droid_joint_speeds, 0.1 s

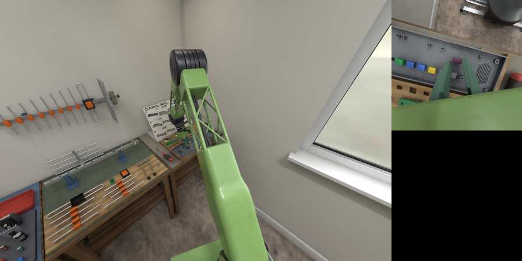R joints -5 43 104 -17 52 139, 785 11 32, -27 -25 -93, -84 53 10, 26. Torso joints 555. Base. Camera 25 170 701, 79 -23 -56, -28 -96 0

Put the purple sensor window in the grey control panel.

[-0.01, -0.10, 0.20, -0.14, -0.39, -0.56, 0.75, 0.000, 0.000, 0.000, 0.00]
